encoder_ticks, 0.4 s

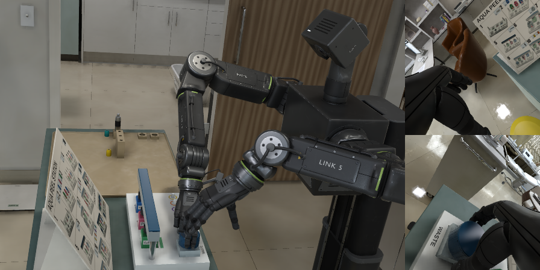R joints 106 11 -127 105 83 -19 21, 425 86 85, 0 -2 -100, 21 98 -1, 65, tips 13 0 105, 20 78 106, 5 78 105, -8 34 54, -18 33 49. L joints -3 105 15 123 86 -62 42, 453 345 289, 0 0 -100, -100 0 0, 81, tips 13 10 103, 18 -89 104, 3 -90 105, -11 -90 102, -24 -88 86. Torso joints 784. Base. Camera 709 1143 836, -24 -89 -39, -97 21 11
3251,2176,607,3243,2990,1832,2286,65,13,0,105,20,78,106,5,78,105,-8,34,54,-18,33,49,2018,3246,2216,3453,3023,1342,2524,81,13,10,103,18,-89,104,3,-90,105,-11,-90,102,-24,-88,86,784,0,0,2048

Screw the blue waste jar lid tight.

3038,2218,855,3073,3357,1518,1479,65,12,0,105,20,78,106,5,79,105,-8,34,56,-17,33,49,2019,3240,2211,3455,3016,1342,2524,81,13,10,103,18,-89,104,3,-90,105,-11,-90,102,-24,-88,86,788,0,0,2048
